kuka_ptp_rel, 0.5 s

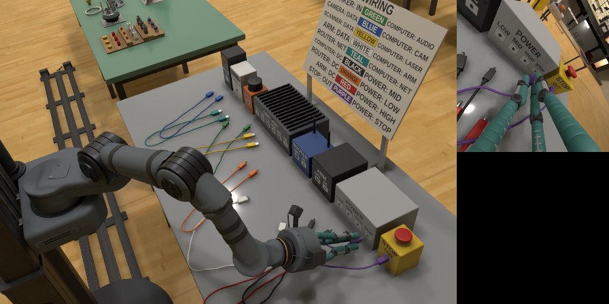R joints 21 39 67 86 -56 -63 136, 686 -421 53, 91 -2 -41, 41 -1 91, 16. Torso joints 711. Base. Camera 241 -908 963, 23 70 -67, 90 -42 -12

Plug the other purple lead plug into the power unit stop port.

PTP_REL {A1 0.55, A2 -3.37, A3 1.56, A4 -4.21, A5 0.02, A6 2.57, A7 1.91}
GRIP(6.7)
